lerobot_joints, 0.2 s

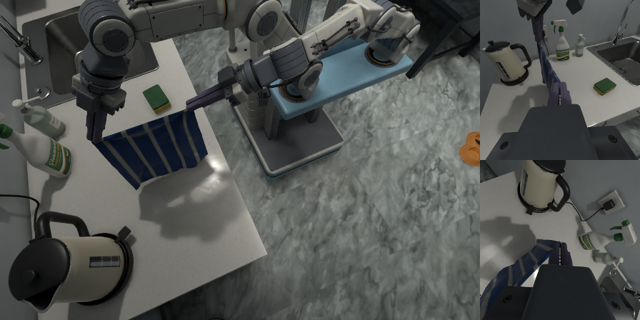R joints 80 28 50 0 65 -38, 385 -787 1181, 11 -59 -80, -69 -62 37, 2. L joints -74 49 37 45 42 -51, 379 -565 1154, -24 -88 -41, -96 26 0, 2. Torso joints 608. Camera 754 -575 1630, -38 11 -92, 39 92 -5
{"right_j1.pos": 80.2, "right_j2.pos": 28.2, "right_j3.pos": 50.0, "right_j4.pos": 0.2, "right_j5.pos": 64.6, "right_j6.pos": -38.2, "right_grip.pos": 2, "left_j1.pos": -73.7, "left_j2.pos": 48.9, "left_j3.pos": 36.8, "left_j4.pos": 45.4, "left_j5.pos": 42.1, "left_j6.pos": -51.3, "left_grip.pos": 2, "t1.pos": 608.2}

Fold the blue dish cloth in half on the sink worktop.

{"right_j1.pos": 80.2, "right_j2.pos": 28.2, "right_j3.pos": 50.1, "right_j4.pos": 0.2, "right_j5.pos": 64.6, "right_j6.pos": -38.1, "right_grip.pos": 6, "left_j1.pos": -73.7, "left_j2.pos": 48.9, "left_j3.pos": 36.9, "left_j4.pos": 45.4, "left_j5.pos": 42.1, "left_j6.pos": -51.3, "left_grip.pos": 2, "t1.pos": 608.2}
